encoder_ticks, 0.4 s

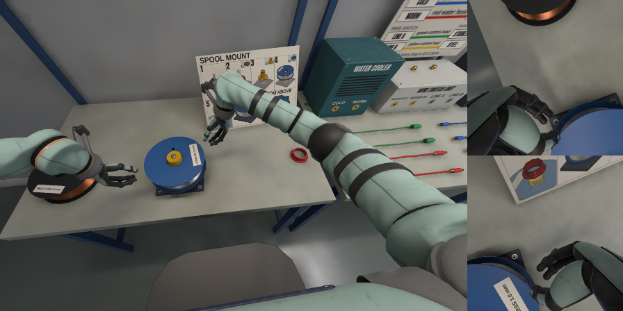R joints 67 21 -49 68 107 -110 153, 517 18 129, -32 72 -62, 25 -56 -79, 21, tips 14 29 103, 21 63 106, 5 61 106. L joints 82 84 -101 121 -106 51 -27, 416 249 127, 32 -72 -61, 25 -56 79, 21, tips 13 -28 102, 19 -63 106, 5 -62 107. Torso joints 273. Base. Camera 118 -9 609, 56 -9 -83, -14 -99 1
2808,2283,1495,2824,3263,797,3787,21,14,29,103,21,63,106,5,61,106,2983,3004,895,3429,838,2629,1738,21,13,-28,102,19,-63,106,5,-62,107,273,0,0,2048

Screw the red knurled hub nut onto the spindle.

2877,2359,1513,2822,3391,712,3805,49,13,9,105,20,71,105,5,72,105,3054,3074,933,3469,906,2729,1665,77,13,9,103,19,-85,105,5,-88,105,273,0,0,2048
